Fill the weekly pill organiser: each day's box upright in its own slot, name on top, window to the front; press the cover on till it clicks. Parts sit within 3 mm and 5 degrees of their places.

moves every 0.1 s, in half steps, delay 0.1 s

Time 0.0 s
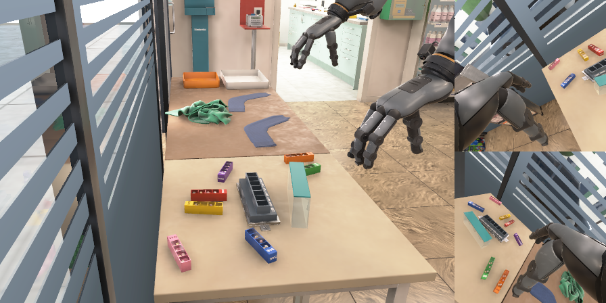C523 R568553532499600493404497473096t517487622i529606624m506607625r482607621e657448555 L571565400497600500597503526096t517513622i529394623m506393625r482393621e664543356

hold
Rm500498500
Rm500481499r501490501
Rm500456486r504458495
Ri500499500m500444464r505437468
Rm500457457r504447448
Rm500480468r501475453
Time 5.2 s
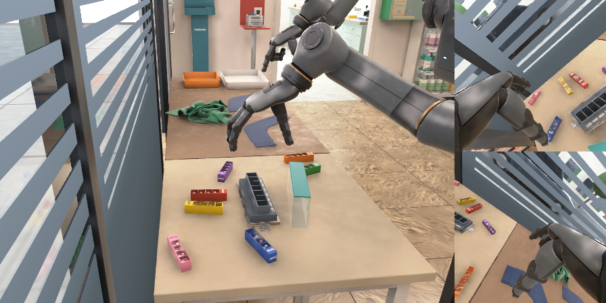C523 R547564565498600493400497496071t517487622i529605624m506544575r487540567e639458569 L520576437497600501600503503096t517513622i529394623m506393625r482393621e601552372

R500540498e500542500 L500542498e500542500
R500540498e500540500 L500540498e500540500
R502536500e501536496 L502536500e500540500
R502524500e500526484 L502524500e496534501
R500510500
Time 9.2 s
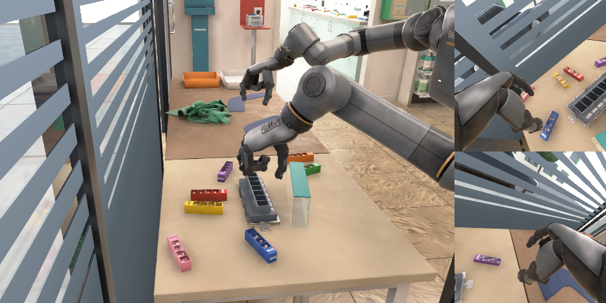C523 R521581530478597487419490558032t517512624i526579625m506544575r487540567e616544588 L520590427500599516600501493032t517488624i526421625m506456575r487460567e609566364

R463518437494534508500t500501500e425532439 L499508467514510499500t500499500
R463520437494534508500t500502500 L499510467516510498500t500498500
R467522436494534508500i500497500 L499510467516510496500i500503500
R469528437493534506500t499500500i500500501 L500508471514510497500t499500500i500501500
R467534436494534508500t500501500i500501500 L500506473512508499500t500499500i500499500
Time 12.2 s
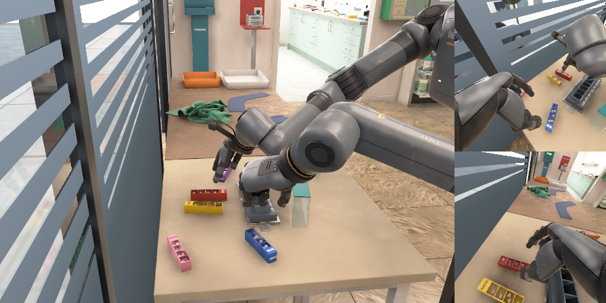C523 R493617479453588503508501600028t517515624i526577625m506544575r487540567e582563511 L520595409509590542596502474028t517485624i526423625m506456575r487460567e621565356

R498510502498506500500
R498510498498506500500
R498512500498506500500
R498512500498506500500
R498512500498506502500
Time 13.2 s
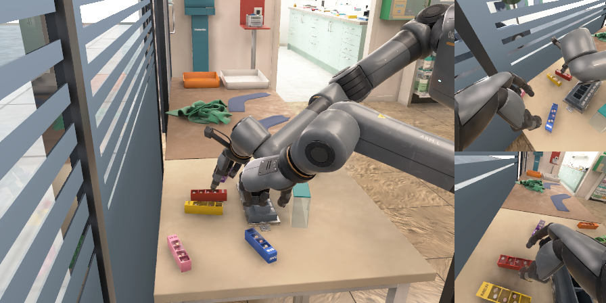C523 R492623480452588506518503598028t517515624i526577625m506544575r487540567e583562504 L520595409509590542596502474028t517485624i526423625m506456575r487460567e621565356

R500512500
R500510500500502500500
R498510500500502500500
R500510500e499492494
R500512500
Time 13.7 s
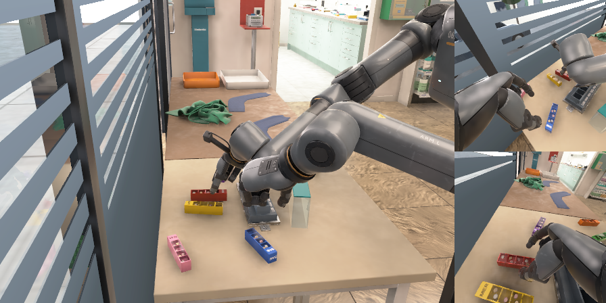C523 R492626480453588506519504598028t517515624i526577625m506544575r487540567e584561500 L520595409509590542596502474028t517485624i526423625m506456575r487460567e621565356

R500512502
R502510500
R500510500
R500512500e502496489
R503516497
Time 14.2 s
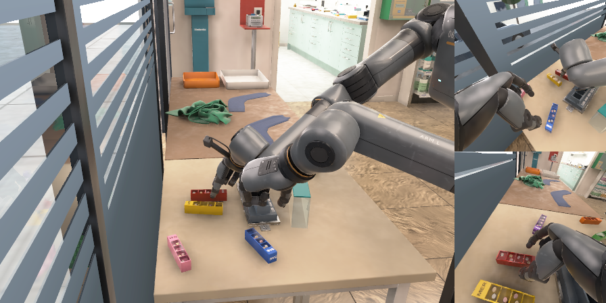C523 R492629480453588506519504598028t517515624i526577625m506544575r487540567e584560497 L520595409509590542596502474028t517485624i526423625m506456575r487460567e621565356

R504516499e504494483
R502512500
R498506500
R498506500 L500500500
R500506500
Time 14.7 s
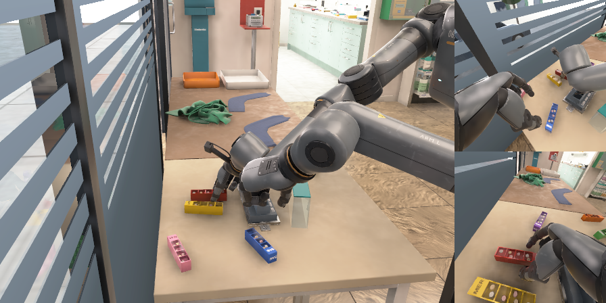C523 R492633480452588506519504598028t517515624i526577625m506544575r487540567e586559492 L520595409509590542596502474028t517485624i526423625m506456575r487460567e621565356

hold
hold
hold
hold
Rt500502500i500498500
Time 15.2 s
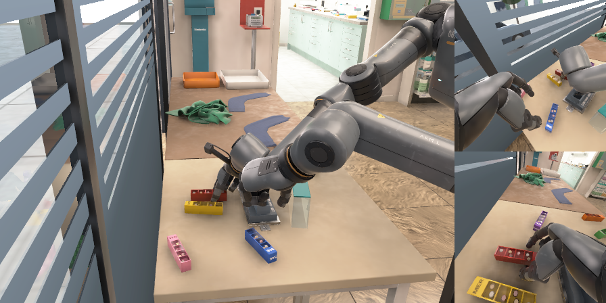C523 R492633480452588506519504598028t517516624i526577625m506544575r487540567e586558492 L520595409509590542596502474028t517485624i526423625m506456575r487460567e621565356

Rt500505500i500495500
Ri500495500
Rt500504500i500495500
Rt500504500i500495500
Rt500504500i500495500
Rt500504500i500494500
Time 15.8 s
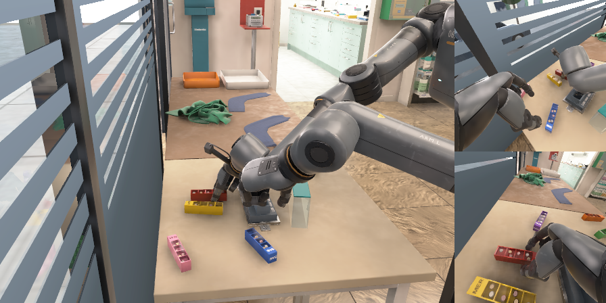C523 R492633480452588506519504598018t517522624i526569625m506544575r487540567e586558492 L520595409509590542596502474028t517485624i526423625m506456575r487460567e621565356

Rt500504500i500494500
Rt500504500i500494500
Rt500505500i500494500
Rt500505500i500494500
Rt500502499i500497499
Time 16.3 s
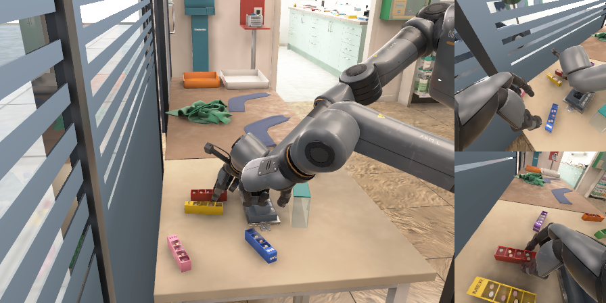C523 R492633480452588506519504598009t517527624i525562626m506544575r487540567e586558492 L520595409509590542596502474028t517485624i526423625m506456575r487460567e621565356

Rt500507498i499492497m500500499r500500499
Rt501513496i499487494m500500497r500500497
Rt502516496i499485494
Rt503516495i499485494m500500497r500500497
Rm500500497r500500497
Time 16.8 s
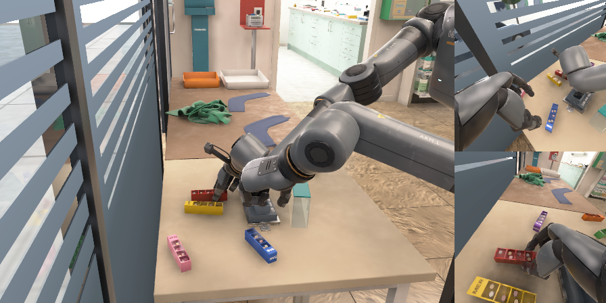C523 R492633480452588506519504598007t515528623i525559624m506544572r487540564e586558492 L520595409509590542596502474028t517485624i526423625m506456575r487460567e621565356

Rt504516496m500500497r500500497
Rm500500497r500500497
hold
R501496496m500500497r500501497e497502505
R499488496e496506511
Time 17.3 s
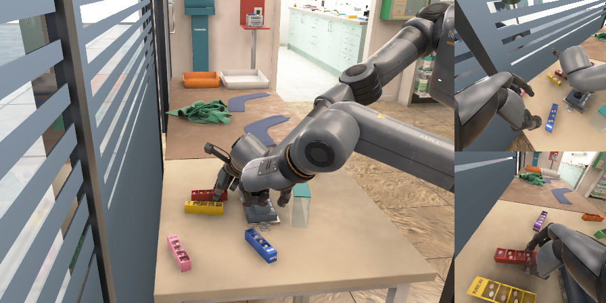C523 R492633480452588506519504598007t515528623i525559624m506544568r487540560e586558492 L520595409509590542596502474028t517485624i526423625m506456575r487460567e621565356

R496470501e489512540 Le499494496
R495450505m500500497r500501499
R495432505
R496420499502498502500
R499418496509490502500m500501499r500501499
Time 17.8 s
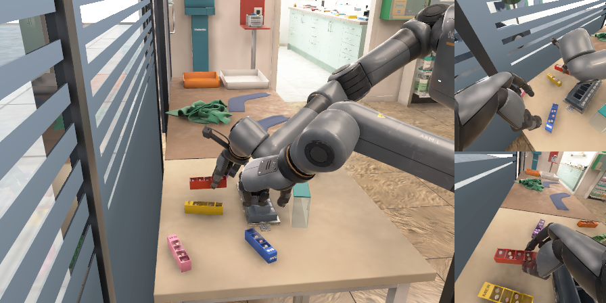C523 R491621480452588506519504598007t515528623i525559624m506544564r487542557e582560503 L520594409509590542596502474028t517485624i526423625m506456575r487460567e621564356

R503426495519480502500
R507442496525476501500
R509456494527474500500
R509468494527472502500
R507476494527472502500
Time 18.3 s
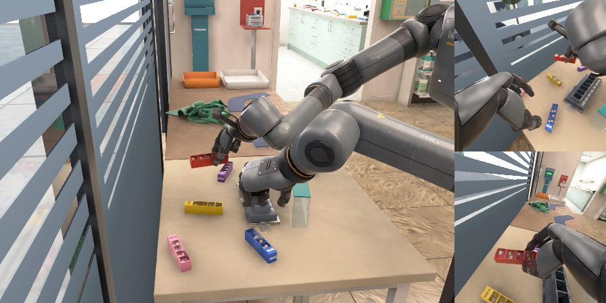C523 R493604479449585513499485599007t515528623i525559624m506545563r486543557e579559512 L520595409509590542596502474028t517485624i526423625m506456575r487460567e621564356

R507480494527472502500
R507480496525472502500
R509482496525472502500e495490530
R507486494527472502500t505516496
R507486494527472502500
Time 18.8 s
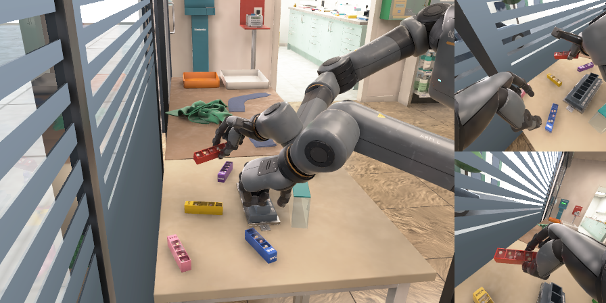C523 R495599477443580519475461588007t515528623i525559624m506545563r486543557e578558520 L520594409509590542596502474028t517485624i526423625m506456575r487460567e621564356

R509486494525472502500
R509488494525474502500
R509490494527472502500
R511490493525472502500
R511490495525472502500e492480528
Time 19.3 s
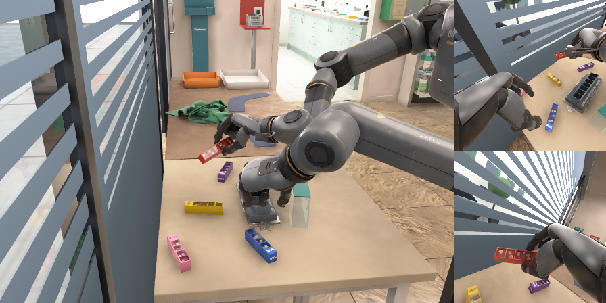C523 R498596476436573522455440566008t516528623i525559624m506545563r486543557e577556527 L520595409509590542596502474028t517485624i526423625m506456575r487460567e621564356

R509492496525472502500
R509494494527472502500
R509496494527472502500
R511496493525472502500
R511498493525472502500e495474522
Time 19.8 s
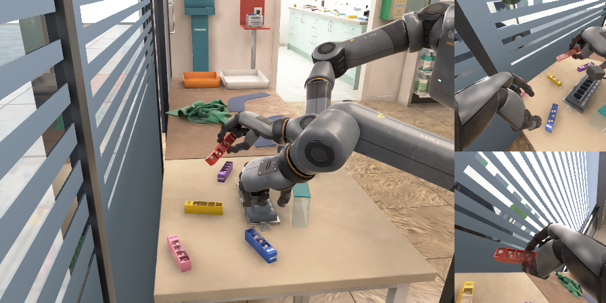C523 R500594475428566522443426536008t516528623i525559624m506545563r486543556e576551534 L520595409509590542596502474028t517485624i526423625m506456575r487460567e621564356

R511500493527472502500
R512500491525472502500
R514502489525472502500
R516502488527472502500
R519500485527472502500
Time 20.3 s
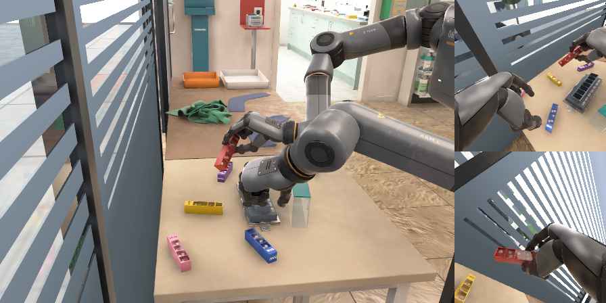C523 R504594473421559517440420501008t516528623i525559624m506545563r486543557e575544540 L520595409509590542596502474028t517485624i526423625m506456575r487460567e621564356

R521500485525474502500e494468512
R522500481525472501500
R524500480525472501500
R526500480527472502500
R524502480527472502500
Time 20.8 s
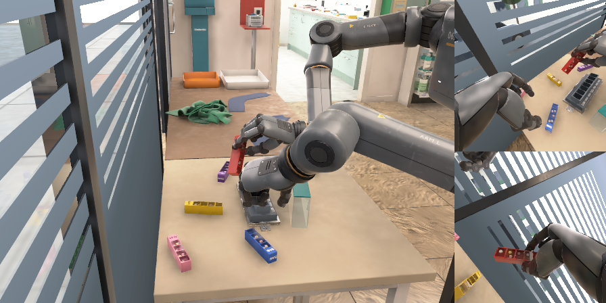C523 R510594468416553510447424462008t517528623i525559624m506545563r486543556e574535543 L520595409509590542596502474028t517485624i526423625m506456575r487460567e621564356

R526502478525472502500e496468501
R526502480525472502500
R524502480527472502500
R522504481525472501500
R524504480525472501500
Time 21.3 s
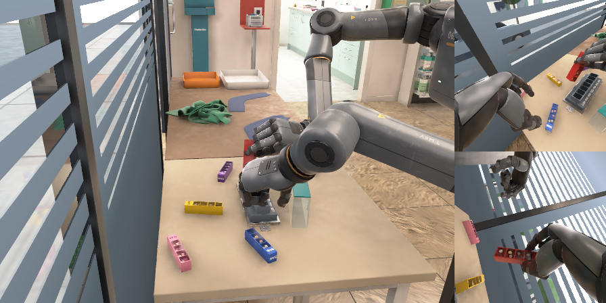C523 R516595463414550501461434435008t517528623i525559624m506545563r486543556e573529544 L520595409509590542596502474028t517485624i526423625m506456575r487460567e621564356

R523504483527472502500
R519504483527472502500e502478510
R515504486525472501500
R512504489525472501500e506478515
R510506491527472502500e509488521
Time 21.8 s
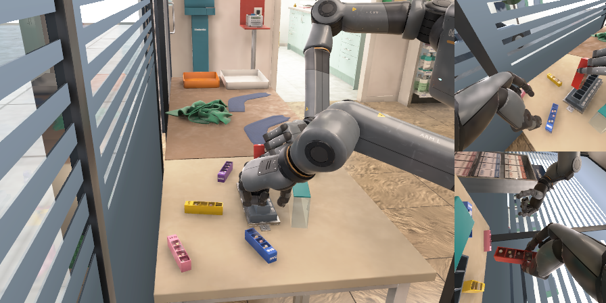C523 R521596458414549490483453414008t517528623i525559624m506545563r486543556e573522545 L520594409509590542596502474028t517485624i526423625m506456575r487460567e621563356

R507506494527472502500
R504518499521478501500e505494511
R500536502515482501500e503518512
R501538504510488500500
R498526502506494499500
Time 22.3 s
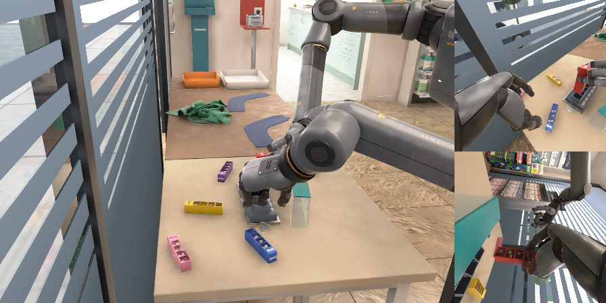C523 R522602458416550482503472404008t517528623i525559624m506545563r486543556e575522549 L520594409509590542596502474028t517485624i526423625m506456575r487460567e621564356

R500514500
R502504498500498500500
hold
R500498500500500500500
hold
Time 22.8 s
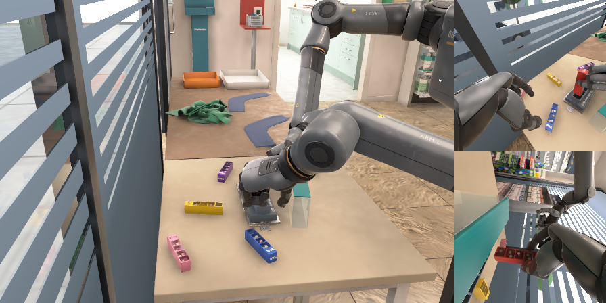C523 R522604458416551481505473404008t517528623i525559624m506545563r486543556e575523549 L520595409509590542596502474028t517485624i526423625m506456575r487460567e621564356

hold
R500502500
hold
R502504500500500502500
R504506499501500504500
R504510499
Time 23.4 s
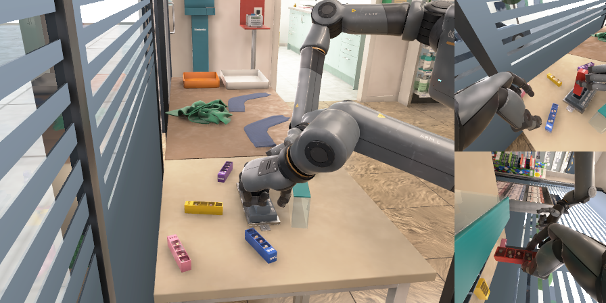C523 R522604458415550482505473404008t517528623i525559624m506545563r486543556e575524548 L520595409509590542596502474028t517485624i526423625m506456575r487460567e621564356

R504510499501500504500
R504510499501498504500
R504510501501498504500
R504508501
R504506499500500502500
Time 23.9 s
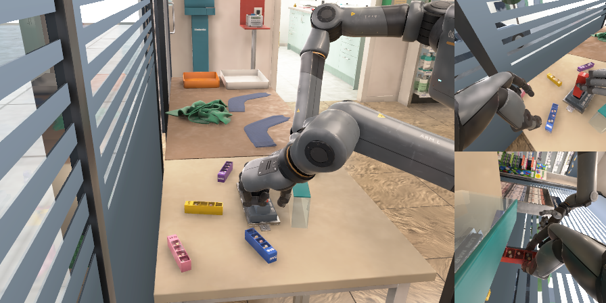C523 R523607457414548481506474404008t517528623i525559624m506545563r486543556e574526548 L520595409509590542596502474028t517485624i526423625m506456575r487460567e621564356

hold
R500500500
hold
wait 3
R500500502
hold
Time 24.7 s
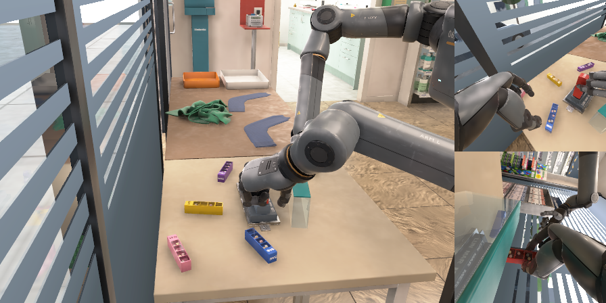C523 R523608457414547481507474404008t517528623i525559624m506545563r486543556e574527548 L520595409509590542596502474028t517485624i526423625m506456575r487460567e621564356

R501502504
hold
R500502502
R500502502
R500504500
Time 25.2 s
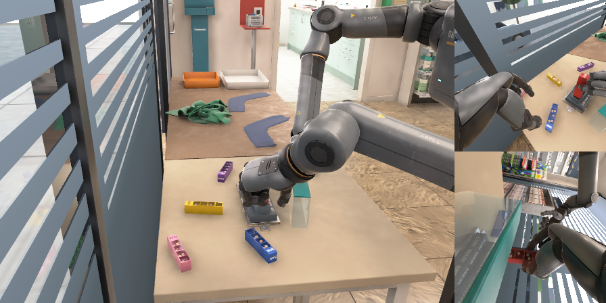C523 R523608458414547481507474404008t517528623i525559624m506545563r486543556e575527548 L520595409509590542596502474028t517485624i526423625m506456575r487460567e621564356

R500504500
R500504500
R500506500
R500506500
R500506502
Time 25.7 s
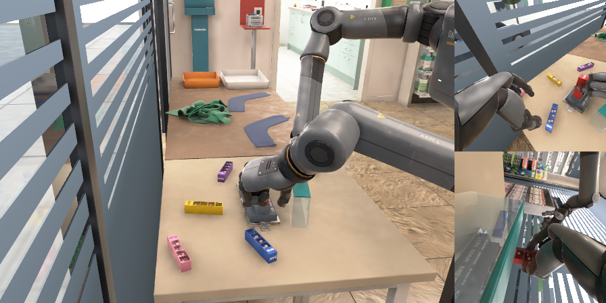C523 R523609458414547481507474404008t517528623i525559624m506545563r486543556e574528548 L520595409509590542596502474028t517485624i526423625m506456575r487460567e621564356

R500508502
R500508500
R500508500
R500510500
R500510500
